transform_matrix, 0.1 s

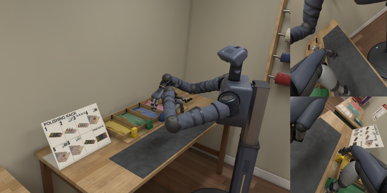R 529 -80 222, 0 0 -100, 42 91 0, 96, tips 15 -12 123, 24 106 124, 7 106 125, -10 40 66, -21 39 60. L 377 -8 222, 0 0 -100, 42 91 0, 96, tips 15 12 123, 24 -105 124, 7 -106 125, -10 -40 66, -21 -39 60. Base. Camera 194 1623 1009, 23 -90 -38, -96 -26 4
right matrix: -0.908 0.419 0.003 0.529 0.419 0.908 -0.002 -0.080 -0.003 0.000 -1.000 0.222; gripper: 0.096; thumb: 0.015 -0.012 0.123; index: 0.024 0.106 0.124; middle: 0.007 0.106 0.125; ring: -0.010 0.040 0.066; little: -0.021 0.039 0.060
left matrix: -0.909 0.416 -0.002 0.377 0.416 0.909 -0.002 -0.008 0.001 -0.002 -1.000 0.222; gripper: 0.096; thumb: 0.015 0.012 0.123; index: 0.024 -0.105 0.124; middle: 0.007 -0.106 0.125; ring: -0.010 -0.040 0.066; little: -0.021 -0.039 0.060
base: 0.000 0.000 0.000

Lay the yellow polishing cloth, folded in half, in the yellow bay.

done
